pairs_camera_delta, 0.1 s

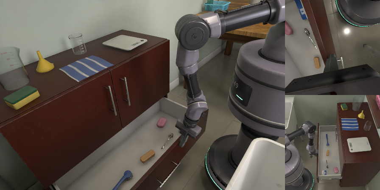R 204 252 940, -12 81 57, 73 47 -50, 0. Camera 926, -8 -81 -59

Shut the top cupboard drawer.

position x=-24 y=-12 z=+20 rotation rx=+1.1 ry=-1.5 rz=+2.8
